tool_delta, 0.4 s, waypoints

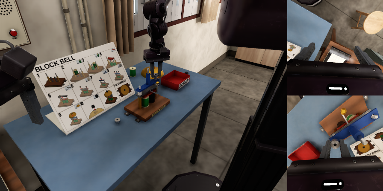R 58 401 786, 0 100 0, -94 0 -33, 24. L -219 225 204, 0 100 0, -29 0 -96, 110. Base. Camera 1382, 0 56 83, 100 0 0

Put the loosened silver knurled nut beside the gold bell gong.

R499499481499500502491 L500500500500500500500 B500500500
